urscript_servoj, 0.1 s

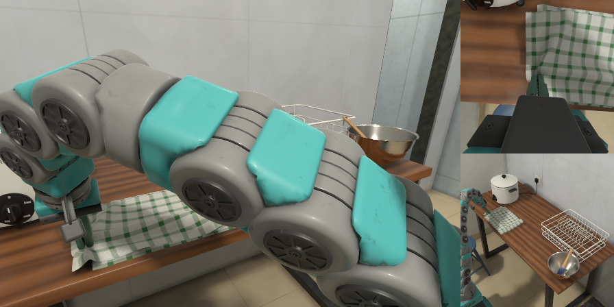R joints -23 9 -14 10 9 30 43, 539 403 28, 40 0 -92, 0 -100 0, 2. Torso joints 182. Camera 61 345 341, 84 -42 -34, -45 -89 -1
servoj([-0.4004, 0.1626, -0.2451, 0.1701, 0.1596, 0.5293, 0.7441])
rq_move(249)
set_torso([0.182])

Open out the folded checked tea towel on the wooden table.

servoj([-0.4027, 0.1616, -0.2466, 0.1750, 0.1622, 0.5240, 0.7447])
rq_move(255)
